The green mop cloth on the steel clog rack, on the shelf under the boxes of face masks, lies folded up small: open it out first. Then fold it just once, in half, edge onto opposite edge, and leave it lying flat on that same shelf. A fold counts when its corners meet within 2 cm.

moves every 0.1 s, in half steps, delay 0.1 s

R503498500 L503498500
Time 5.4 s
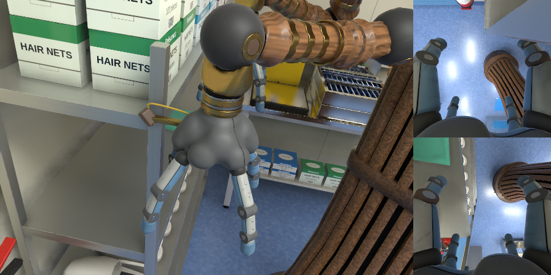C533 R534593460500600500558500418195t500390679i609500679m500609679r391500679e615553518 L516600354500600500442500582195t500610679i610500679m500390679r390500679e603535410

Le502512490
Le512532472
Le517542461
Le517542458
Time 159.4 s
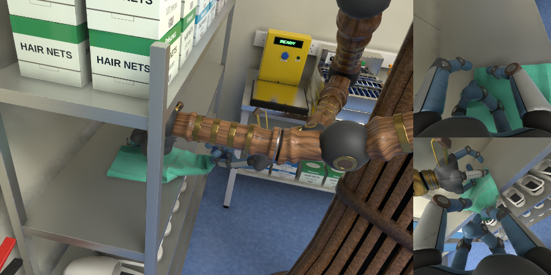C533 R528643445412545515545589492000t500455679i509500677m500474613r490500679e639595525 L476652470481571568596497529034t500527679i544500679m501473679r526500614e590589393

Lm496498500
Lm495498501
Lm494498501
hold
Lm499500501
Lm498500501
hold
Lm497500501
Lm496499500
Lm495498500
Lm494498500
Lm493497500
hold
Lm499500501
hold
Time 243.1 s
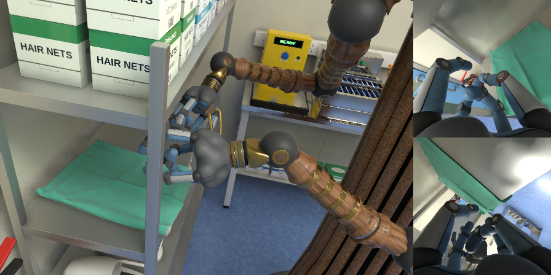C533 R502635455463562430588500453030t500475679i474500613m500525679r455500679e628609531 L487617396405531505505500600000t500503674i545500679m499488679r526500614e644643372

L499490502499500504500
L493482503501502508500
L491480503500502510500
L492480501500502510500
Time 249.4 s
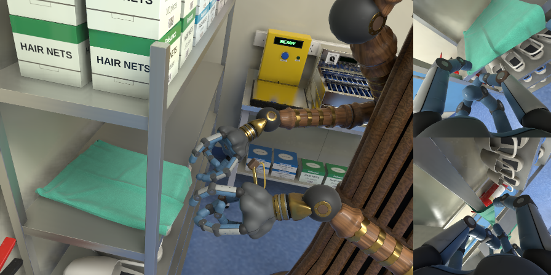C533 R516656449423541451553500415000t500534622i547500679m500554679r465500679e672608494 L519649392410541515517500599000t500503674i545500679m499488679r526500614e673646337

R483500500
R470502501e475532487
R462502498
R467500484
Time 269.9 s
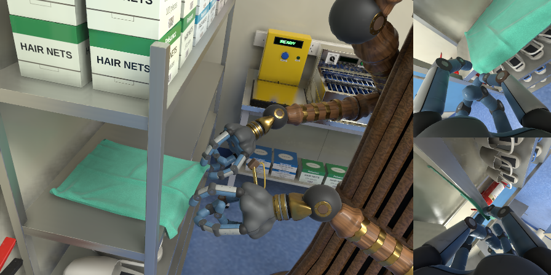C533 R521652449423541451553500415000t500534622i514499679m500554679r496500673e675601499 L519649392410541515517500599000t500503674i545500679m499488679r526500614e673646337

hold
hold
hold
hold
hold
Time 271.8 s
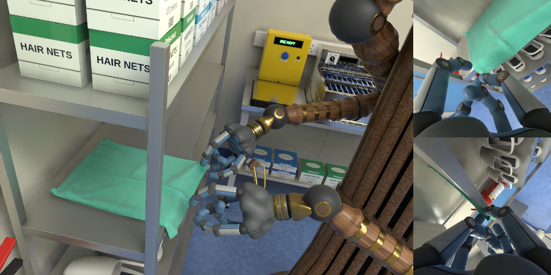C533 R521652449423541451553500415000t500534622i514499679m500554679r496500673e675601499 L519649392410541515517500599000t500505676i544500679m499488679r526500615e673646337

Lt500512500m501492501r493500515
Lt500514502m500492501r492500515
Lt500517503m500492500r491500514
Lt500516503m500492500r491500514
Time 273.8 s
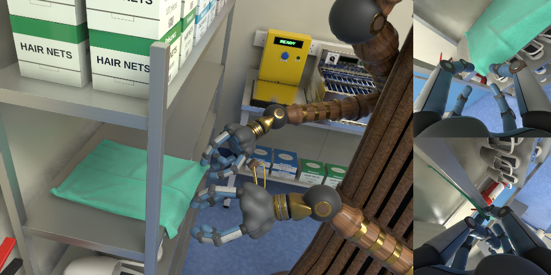C533 R521652449423541451553500415000t500534622i513499679m500554679r496500673e675601499 L519649392410541515517500599067t500535679i538500679m500448679r457500679e673646337

hold
Rr505500497
hold
hold
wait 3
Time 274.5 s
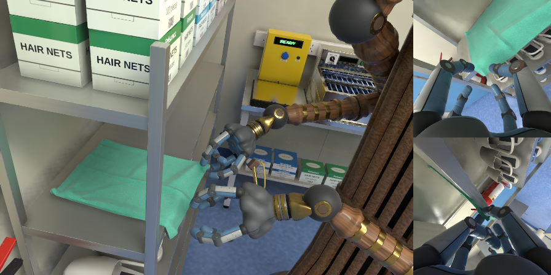C533 R521652449423541451553500415000t500534622i513499679m500554679r496500673e675601499 L519649392410541515517500599067t500535679i538500679m500448679r455500679e673646337

hold
hold
hold
hold
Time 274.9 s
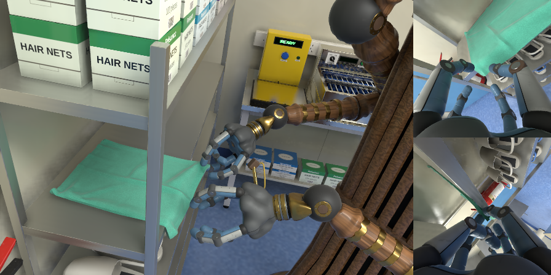C533 R521652449423541451553500415001t500534622i513499679m500554679r495500673e675601499 L519649392410541515517500599067t500535679i538500679m500448679r455500679e673646337

hold
hold
hold
hold
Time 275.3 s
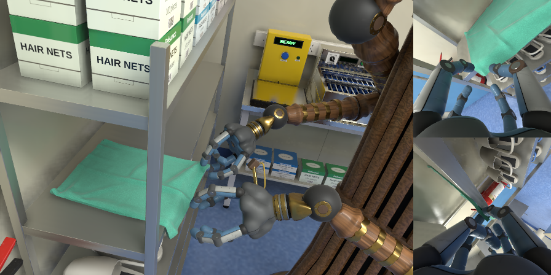C533 R521652449423541451553500415000t500534622i513499679m500554679r495500673e675601499 L519649392410541515517500599067t500535679i538500679m500448679r455500679e673646337

hold
hold
Lt500489502
Lt500485499
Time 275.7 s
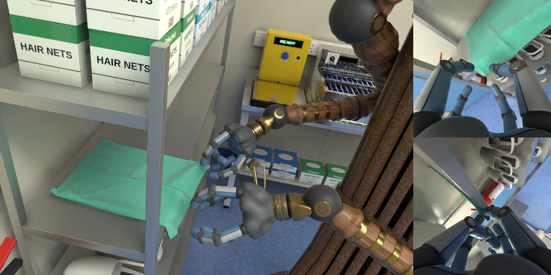C533 R521652449423541451553500415001t500534622i513499679m500554679r495500673e675601499 L519649392410541515517500599066t500533680i538500679m500448679r455500679e673646337

Lt500475490
Lt500468478
Lt500470478
Lt500477481
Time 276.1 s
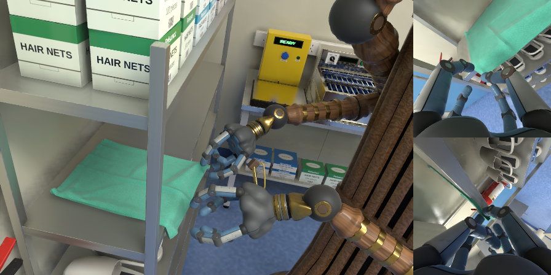C533 R521652449423541451553500415000t500534622i513499679m500554679r495500673e675601499 L519649392410541515517500599030t500498662i538500679m500448679r455500679e673646337

Lt500481484
Lt500483480
Lt500483474
Lt500485476
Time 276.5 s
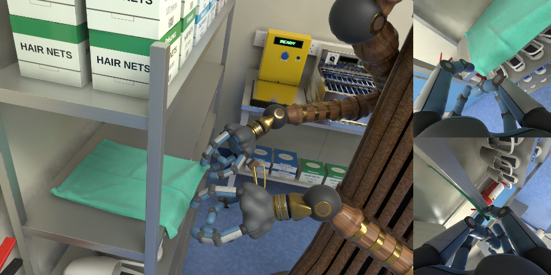C533 R521652449423541451553500415000t500534622i513499679m500554679r495500673e675601499 L519649392410541515517500599007t500475638i538500679m500448679r455500679e673646337

Lt500491484
hold
hold
hold
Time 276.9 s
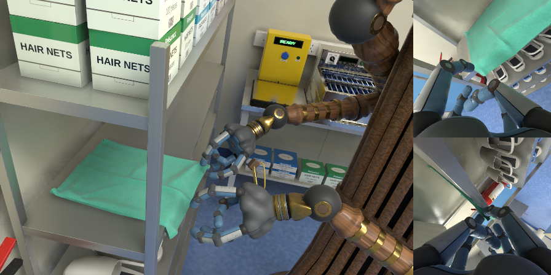C533 R521652449423541451553500415000t500534622i513499679m500554679r495500673e675601499 L519649392410541515517500599000t500466622i538500679m500448679r455500679e673646337

hold
hold
hold
hold
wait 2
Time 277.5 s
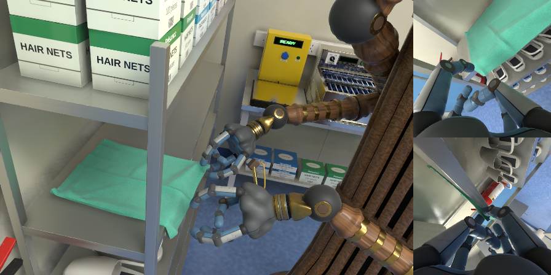C533 R521652449423541451553500415001t500534622i513499679m500554679r495500673e675601499 L519649392410541515517500599000t500466622i538500679m500448679r455500679e673646337

hold
hold
hold
hold
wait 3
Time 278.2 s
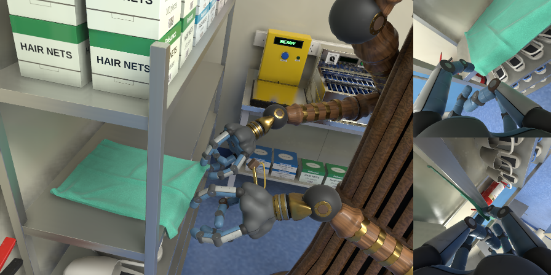C533 R521652449423541451553500415000t500534622i513499679m500554679r495500673e675601499 L519649392410541515517500599000t500466622i538500679m500448679r455500679e673646337

hold
hold
hold
hold
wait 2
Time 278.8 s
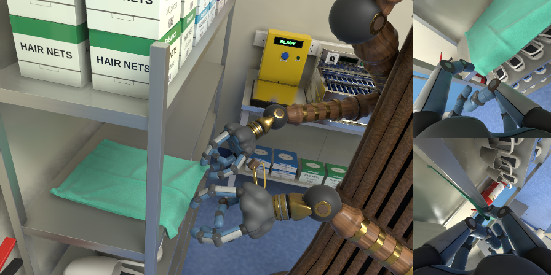C533 R521652449423541451553500415000t500534622i513499679m500554679r495500673e675601499 L519649392410541515517500599000t500466622i538500679m500448679r455500679e673646337

hold
hold
hold
hold
hold
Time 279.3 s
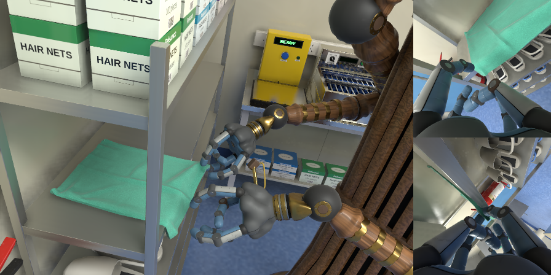C533 R521652449423541451553500415001t500534622i513499679m500554679r495500673e675601499 L519649392410541515517500599000t500466622i538500679m500448679r455500679e673646337

hold
hold
hold
hold
hold
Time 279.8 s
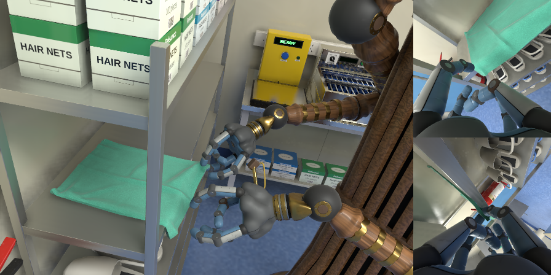C533 R521652449423541451553500415000t500534622i513499679m500554679r495500673e675601499 L519649392410541515517500599000t500466622i538500679m500448679r455500679e673646337

hold
hold
hold
hold
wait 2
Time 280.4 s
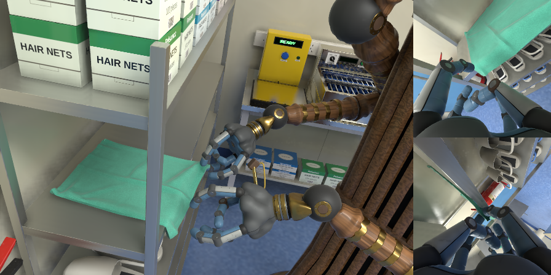C533 R521652449423541451553500415000t500534622i513499679m500554679r495500673e675601499 L519649392410541515517500599000t500466622i538500679m500448679r455500679e673646337

hold
hold
hold
hold
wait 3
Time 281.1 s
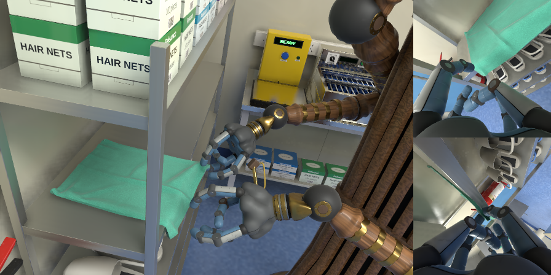C533 R521652449423541451553500415000t500534622i513499679m500554679r495500673e675601499 L519649392410541515517500599000t500466622i538500679m500448679r455500679e673646337

hold
hold
hold
hold
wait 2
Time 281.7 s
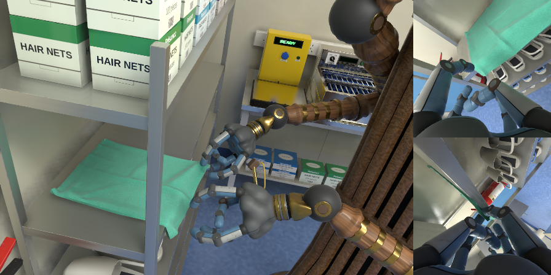C533 R521652449423541451553500415000t500534622i513499679m500554679r495500673e675601499 L519649392410541515517500599000t500466622i538500679m500448679r455500679e673646337

hold
hold
hold
hold
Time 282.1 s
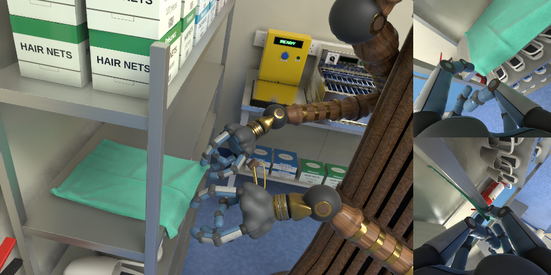C533 R521652449423541451553500415001t500534622i513499679m500554679r495500673e675601499 L519649392410541515517500599000t500466622i538500679m500448679r455500679e673646337

hold
hold
hold
hold
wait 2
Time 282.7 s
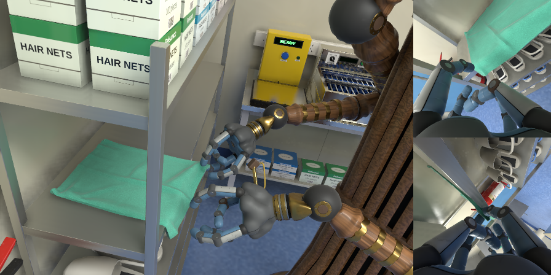C533 R521652449423541451553500415000t500534622i513499679m500554679r495500673e675601499 L519649392410541515517500599000t500466622i538500679m500448679r455500679e673646337

hold
hold
hold
hold
hold
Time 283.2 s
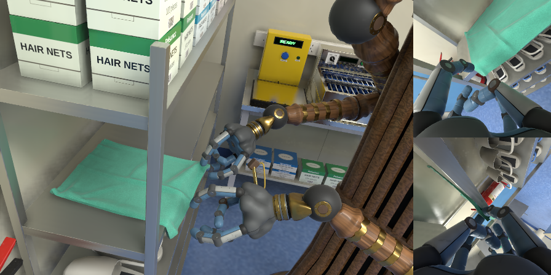C533 R521652449423541451553500415001t500534622i513499679m500554679r495500673e675601499 L519649392410541515517500599000t500466622i538500679m500448679r455500679e673646337

hold
hold
hold
hold
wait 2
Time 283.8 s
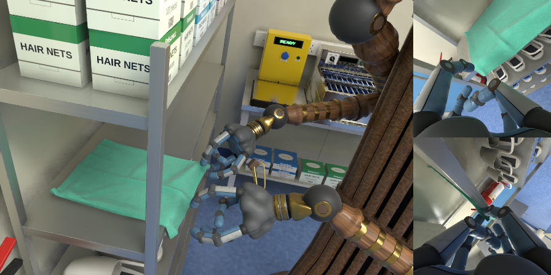C533 R521652449423541451553500415001t500534622i513499679m500554679r495500673e675601499 L519649392410541515517500599000t500466622i538500679m500448679r455500679e673646337

hold
hold
hold
hold
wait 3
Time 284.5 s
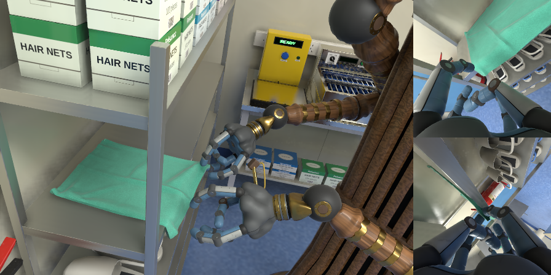C533 R521652449423541451553500415000t500534622i513499679m500554679r495500673e675601499 L519649392410541515517500599000t500466622i538500679m500448679r455500679e673646337

hold
hold
hold
hold
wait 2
